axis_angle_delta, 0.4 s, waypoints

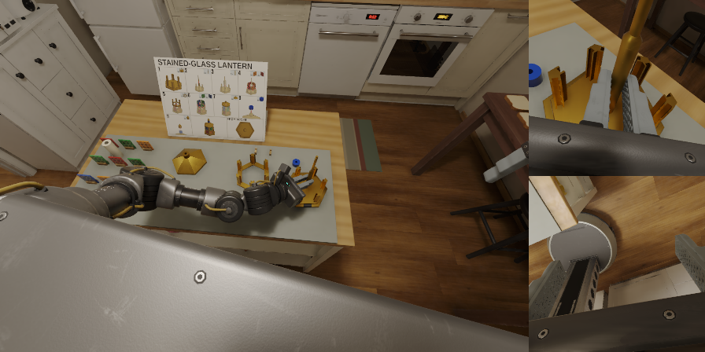R 404 -377 398, 0 0 -100, 0 -100 0, 110. L 497 -31 92, 69 -62 -37, -67 -74 0, 13. Base. Head 15 59. Camera 116 17 717, 49 13 -86, 26 -97 0

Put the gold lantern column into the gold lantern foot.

left position: 0.0 0.0 -0.4; rotation: -0.10 -0.86 0.49 0.1; gripper: 0.0
base: 0.0 0.0 0.0
head: -0.1 0.0
